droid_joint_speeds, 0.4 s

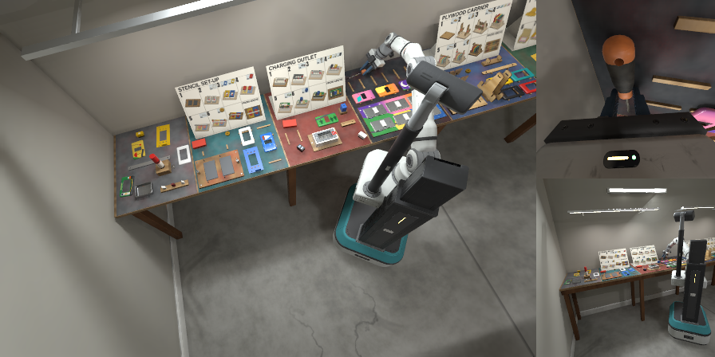R joints -25 55 61 33 67 52, 652 392 12, -19 46 -87, -69 -69 -21, 25. Torso joints 372. Base. Camera -715 314 1226, 36 25 -90, 40 -91 -9

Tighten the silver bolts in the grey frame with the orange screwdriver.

[0.00, 0.00, 0.00, 0.00, 0.00, 0.00, 0.60, 0.000, 0.000, 0.000, 0.000]
